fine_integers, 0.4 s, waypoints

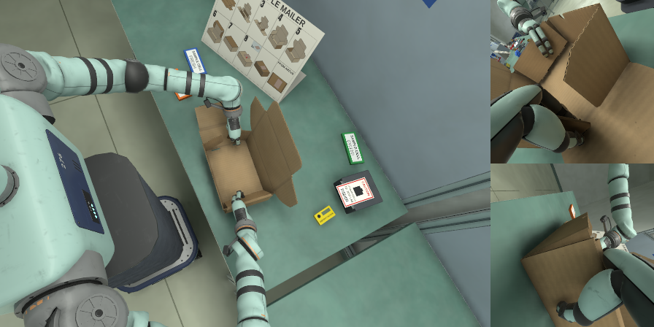R 409 -116 33, 43 24 -87, 5 96 28, 27, tips 9 23 103, 19 64 105, 3 62 104. L 486 114 17, 8 -2 -100, 19 98 0, 0, tips 7 -31 104, 15 -39 104, 3 -44 106. Base. Camera 231 -233 971, 25 24 -94, 89 -44 12
40898,-11596,3303,1541,26820,3746,2711,934,2291,10283,1898,6354,10513,294,6168,10384,48635,11371,1735,2897,30451,-192,0,715,-3099,10417,1514,-3937,10430,325,-4372,10557,0,0,0

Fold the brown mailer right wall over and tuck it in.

41042,-11920,2983,1513,26653,3185,1177,925,2418,10265,1874,5038,10236,290,5140,10171,48812,11368,1780,2891,30469,-155,0,1261,-4358,10015,1655,-2881,9940,370,-3824,10282,-6,-12,-3
